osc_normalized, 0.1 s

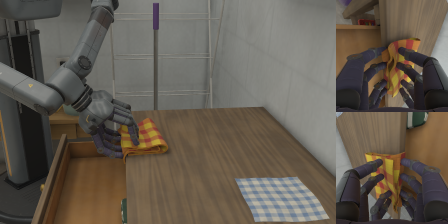R 763 -161 801, 47 47 -75, -53 -53 -66, 44, tips 22 -32 176, 22 32 176, -22 32 176, -22 -32 176. L 680 -81 792, 49 48 -73, 52 52 68, 25, tips 22 23 174, 22 -21 173, -22 -24 173, -22 20 173. Camera 1467 -866 1314, -57 73 -38, 79 62 1

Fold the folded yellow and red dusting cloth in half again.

[0.002, 0.001, -0.013, -0.039, 0.043, 0.000, 0.48, 0.000, -0.015, 0.005, 0.000, 0.023, 0.008, 0.000, 0.022, 0.008, 0.000, -0.021, 0.007, -0.003, 0.004, -0.005, -0.031, 0.027, 0.003, 0.99, 0.000, 0.026, 0.016, 0.000, -0.041, 0.028, 0.000, -0.042, 0.028, 0.000, 0.040, 0.027]
